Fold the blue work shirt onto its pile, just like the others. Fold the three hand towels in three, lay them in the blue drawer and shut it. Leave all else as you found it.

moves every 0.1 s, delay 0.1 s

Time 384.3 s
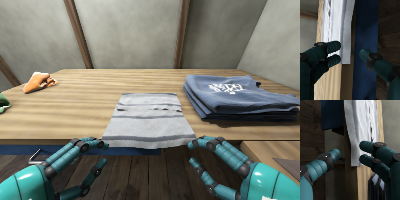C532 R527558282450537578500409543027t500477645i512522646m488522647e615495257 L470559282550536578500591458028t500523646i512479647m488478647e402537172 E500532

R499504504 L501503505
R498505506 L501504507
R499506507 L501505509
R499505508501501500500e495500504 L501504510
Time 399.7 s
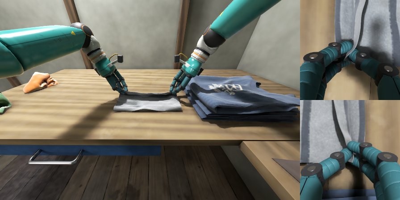C532 R528551351455589503500496600000t500495646i512504647m488504648e565460286 L469551352545589503500503400000t500506646i512496648m488497647e427505277 E500532

L500500500
hold
hold
hold
R501500500498500499500 L498499500498500501500
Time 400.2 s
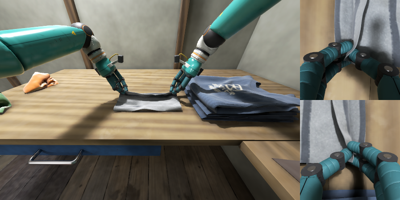C532 R528551351455589503500496600000t500495646i512504647m488504648e565460286 L469551351545589503500503400000t500506646i512496648m488497647e427504277 E500532

R502500500497500498500 L497499500497500501500
R502500500498500499500 L499499500498500501500
hold
hold
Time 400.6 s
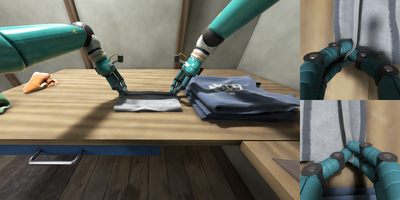C532 R529551351456590501501499600000t500495646i512504647m488504648e564461286 L469551351544590500500500400000t500506646i512496648m488497647e428503278 E500532

hold
R500500502t500513493i500490495m500489494 L500500502t500487493i500511494m500510495
R500501503t500507496i500495497m500494496 L500500504t500492496i500507496m500505497
R500501505t500493499i500508499m500508499 L500500505t500506498i500493498m500492499
R500500507t500497499i500502499m500503499 L500500506t500502500i500498499m500496500
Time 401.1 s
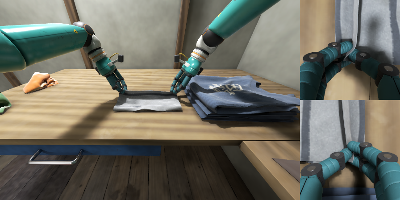C532 R529551351456590501501500600000t500495646i512505647m488504647e563462286 L469551352544590500500500400000t500506646i512495648m488497647e429501279 E500532

R500500507t500488500i500511499m500511499 L500500507t500511500i500489499m500488500
R500501506t500483500i500516500m500516500 L500500507t500517500i500483500m500483500
R500500505t500486500i500514500m500514500 L500499506t500514500i500485500m500485500
R501500504t500492500 L500500504i500491500
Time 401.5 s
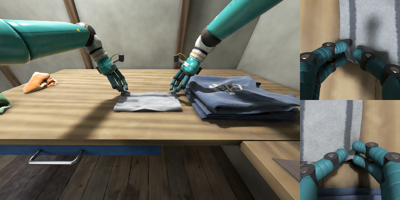C532 R528551354456590501501499600013t500484645i512514646m488514646e562467287 L469551355544590500500500400012t500516646i512486646m488486647e432497281 E500532

R500500503 L500500502
Lm500499500
hold
hold
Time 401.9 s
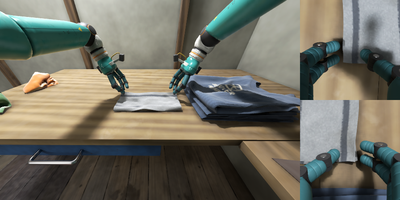C532 R529551356456590501501499600029t500476645i512523646m488523646e561470287 L469550356544590500500500400030t500524646i512477646m488477647e433495282 E500532

R499488497502500499500t500499500 L499490497503500501500t500501500i500499500
R497475494505500498500i500501500m500501500 L499479493505499502500i500498500m500499500
R497466491507501498500 L497474489506497503500e478522487
R498469488507502499500 L496474487505494503500t500502500m500498500e481519488
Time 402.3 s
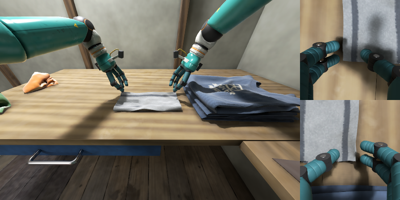C532 R528545355457590504501496600030t500476645i512523646m488523646e563459286 L468546355542591504501505400031t500524646i512477646m488477647e428499279 E500532

R500474490504503501500 L495477488502489503500e485513491
R501479493502503503500 L496480490499485503500i500499500
R502483494501504504500 L495484492498484503500m500499500
R501485494501504504500 L494485492498484503500t500501500i500498500m500499500
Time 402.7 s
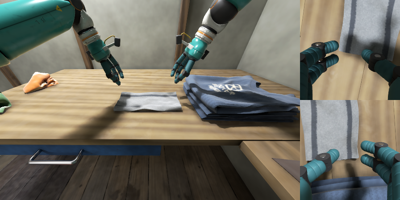C532 R528534351457589513505488599031t500475645i512524646m488524646e568441282 L466535350536592514516509402034t500526646i512475646m488475647e421506275 E500532

R501486494501504504500 L493486492498483503500
R501487494501505503500 L492488492497483502500t500502500m500499500
R502488495501505503500 L492489493497483502500t500501500m500499500e490495499
R502490495500504504500 L492490493498484503500t500501500i500499500m500498500e486491500
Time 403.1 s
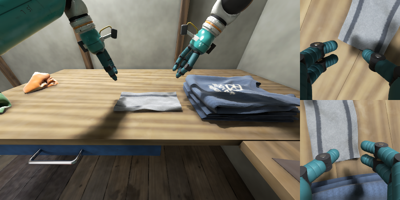C532 R528527348453586518513487598031t500475645i512524646m488524646e572434279 L463529347528594520540507409036t500527646i512474647m488474647e418506274 E500532

R503491495500504504500t500503499i500498499m500497499 L491491492498484503500e486491500
R502491495501504503500t500499500i500501500m500500501 L491493492497483503500t500501500i500499500e488491500
R502488496502504504500t500503500i500498500m500498500 L491493492497483503500i500499500e488490501
R502489496501504505500t500500501i500500501m500500501 L491494492498484502500t500501500i500499500m500499500e488490500
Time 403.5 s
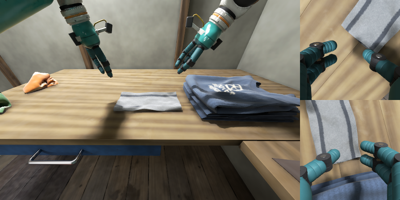C532 R529523346450584522520487597029t500476645i512523646m488523646e576429276 L459526343518596522562507422038t500528646i512473647m488473647e412503274 E500532

R502490495500504506500t500503500i500498500m500498499 L490496492497483501500i500499500e487491498
R502487496501504507500t500499500i500500501m500501500 L489495491497483499500t500501500i500499500e486491498
R503489495501503508500t500499500m500501500 L489496490497483499500e485492497
R503490494501503509500t500499500m500501500 L488496490497483499500t500501500i500499500m500499500e485491496
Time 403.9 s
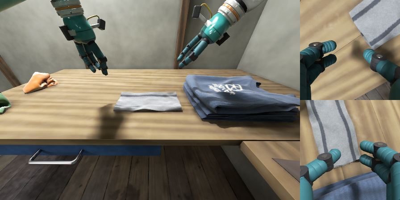C532 R530518344444578526527487595027t500478645i512522646m488522646e583427273 L454523340511597522580505440040t500529646i512472647m488472647e406499273 E500532

R503489495501503509500 L487495491497484499500e485489496
R503489495501503508500 L487496490497484498500t500501500i500499500e485489495
R503491495501503508500i500499499 L487497490497483498500e485490495
R503490495501503509500i500498499 L486496490497483499500i500499500m500499500e485489495
